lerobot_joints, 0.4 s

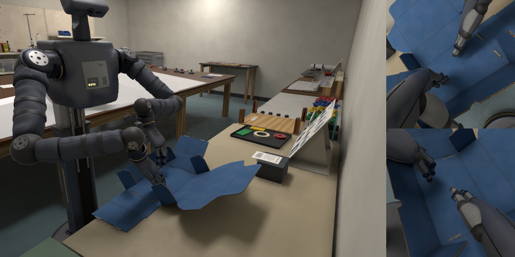R joints 39 31 -47 91 67 -89 8, 449 -120 848, -58 -3 -81, 62 64 -46, 30, tips 56 104 75, 27 143 97, 4 154 102, -17 145 98, -40 123 85. L joints 45 23 -75 117 28 -97 82, 395 10 864, -24 -7 -97, -97 -1 24, 96, tips 15 12 123, 21 -106 124, 4 -106 125, -13 -107 122, -28 -103 103. Torso joints 733. Base. Camera 1035 -721 1347, -48 81 -34, 85 52 3
{"right_j1.pos": 39.0, "right_j2.pos": 30.7, "right_j3.pos": -47.3, "right_j4.pos": 91.1, "right_j5.pos": 67.4, "right_j6.pos": -88.5, "right_j7.pos": 8.4, "right_grip.pos": 31, "right_thumb_x.pos": 55.9, "right_thumb_y.pos": 103.7, "right_thumb_z.pos": 74.6, "right_index_x.pos": 26.7, "right_index_y.pos": 143.4, "right_index_z.pos": 96.9, "right_middle_x.pos": 4.1, "right_middle_y.pos": 153.6, "right_middle_z.pos": 102.1, "right_ring_x.pos": -17.1, "right_ring_y.pos": 144.7, "right_ring_z.pos": 97.7, "right_little_x.pos": -40.0, "right_little_y.pos": 122.6, "right_little_z.pos": 85.1, "left_j1.pos": 45.2, "left_j2.pos": 23.4, "left_j3.pos": -74.7, "left_j4.pos": 117.4, "left_j5.pos": 28.4, "left_j6.pos": -96.8, "left_j7.pos": 81.9, "left_grip.pos": 100, "left_thumb_x.pos": 15.0, "left_thumb_y.pos": 12.1, "left_thumb_z.pos": 123.0, "left_index_x.pos": 21.2, "left_index_y.pos": -105.6, "left_index_z.pos": 124.3, "left_middle_x.pos": 4.2, "left_middle_y.pos": -106.4, "left_middle_z.pos": 125.1, "left_ring_x.pos": -12.7, "left_ring_y.pos": -107.1, "left_ring_z.pos": 121.7, "left_little_x.pos": -28.0, "left_little_y.pos": -102.9, "left_little_z.pos": 103.1, "t1.pos": 733.1, "forward.pos": 0.0, "left.pos": 0.0, "turn_left.pos": 0.0}

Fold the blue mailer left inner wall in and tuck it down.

{"right_j1.pos": 40.5, "right_j2.pos": 28.5, "right_j3.pos": -49.5, "right_j4.pos": 85.2, "right_j5.pos": 67.8, "right_j6.pos": -92.4, "right_j7.pos": 8.6, "right_grip.pos": 16, "right_thumb_x.pos": 56.2, "right_thumb_y.pos": 103.8, "right_thumb_z.pos": 74.6, "right_index_x.pos": 26.6, "right_index_y.pos": 144.1, "right_index_z.pos": 96.4, "right_middle_x.pos": -1.9, "right_middle_y.pos": 144.6, "right_middle_z.pos": 111.1, "right_ring_x.pos": -24.1, "right_ring_y.pos": 139.4, "right_ring_z.pos": 102.7, "right_little_x.pos": -40.0, "right_little_y.pos": 122.6, "right_little_z.pos": 85.1, "left_j1.pos": 44.2, "left_j2.pos": 22.9, "left_j3.pos": -75.0, "left_j4.pos": 111.0, "left_j5.pos": 27.2, "left_j6.pos": -91.2, "left_j7.pos": 79.4, "left_grip.pos": 100, "left_thumb_x.pos": 14.9, "left_thumb_y.pos": 12.1, "left_thumb_z.pos": 123.0, "left_index_x.pos": 20.6, "left_index_y.pos": -106.0, "left_index_z.pos": 124.3, "left_middle_x.pos": 4.1, "left_middle_y.pos": -106.3, "left_middle_z.pos": 125.1, "left_ring_x.pos": -12.7, "left_ring_y.pos": -106.9, "left_ring_z.pos": 121.8, "left_little_x.pos": -28.1, "left_little_y.pos": -104.6, "left_little_z.pos": 103.0, "t1.pos": 732.0, "forward.pos": 0.0, "left.pos": 0.0, "turn_left.pos": 0.0}
